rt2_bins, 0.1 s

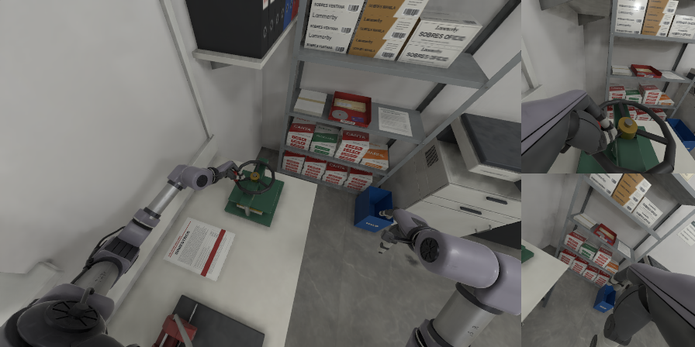R 528 -222 379, 0 0 -100, 100 0 0, 96, tips 15 -12 123, 26 105 124, 5 106 125, -16 106 122, -40 102 103. L 554 309 253, 26 -58 -77, -91 -42 1, 0, tips 14 -46 122, 21 -51 126, 5 -46 123, -12 -43 56, -28 -40 51. Base. Camera 222 34 908, 49 27 -83, 47 -88 0

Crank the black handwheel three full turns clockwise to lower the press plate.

0 128 128 128 128 128 128 0 128 128 128 128 128 128 128 128 128 128 128 128 128 128 128 147 132 128 127 128 128 255 128 128 128 128 128 128 128 128 128 128 128 128 128 128 128 128 128 128
